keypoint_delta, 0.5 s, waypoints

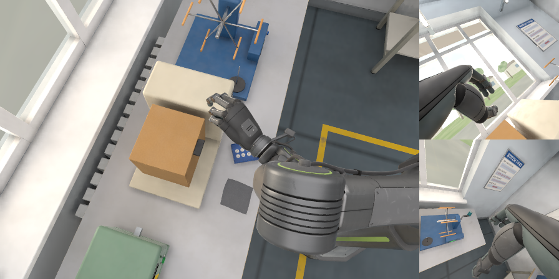R 425 268 775, 0 100 0, -47 0 89, 114, tips 18 -13 147, 25 124 148, 5 125 149, -15 125 145, -33 123 122. L 27 704 357, -59 60 53, 39 79 -46, 30, tips 18 -32 148, 28 -79 150, 7 -80 149, -12 -48 79, -25 -46 71. Camera 1148, 1 94 35, 100 -1 0

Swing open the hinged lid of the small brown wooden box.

R500501502500500500500500500 L472537396497465545502446530t500500501i500500500m500500500r500500500l500500500
